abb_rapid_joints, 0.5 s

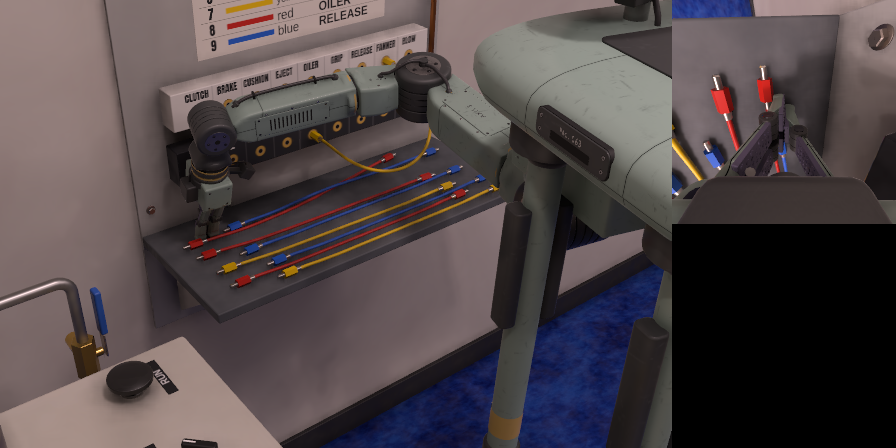R joints -3 100 -97 87 83 -81 -9, 694 428 822, 30 6 -95, 94 17 31, 0. Torso joints 611. Base. Camera -605 657 1637, 80 -30 -53, -35 -94 -1
MoveAbsJ [-3.4,100.1,-96.8,86.7,82.9,-80.5,-9.1], vmax, fine, tool0;
g_MoveTo 0.0;
Set_torso [610.6];
Set_base [0.0,0.0,0.0];

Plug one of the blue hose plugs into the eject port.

MoveAbsJ [-2.6,101.2,-95.4,87.9,86.9,-82.4,-9.7], vmax, fine, tool0;
g_MoveTo 0.4;
Set_base [0.1,0.0,0.0];
